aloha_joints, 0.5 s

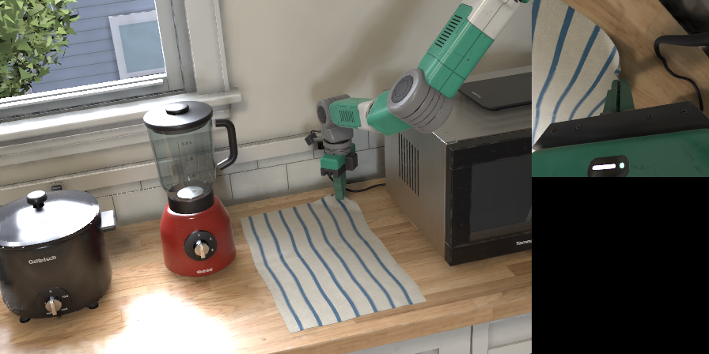R joints -13 41 103 81 -42 -75 -38, 308 -299 40, 0 0 -100, -68 -73 0, 3. Torso joints 491. Base. Camera 790 1297 906, -16 -89 -43, -97 23 -9
[-0.232, 0.720, 1.798, 1.415, -0.730, -1.305, -0.660, 0.02, 0.491, 0.000, 0.000, 0.000]

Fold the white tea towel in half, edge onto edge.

[-0.319, 0.766, 1.825, 1.430, -0.773, -1.295, -0.590, 0.02, 0.491, 0.000, 0.000, 0.000]
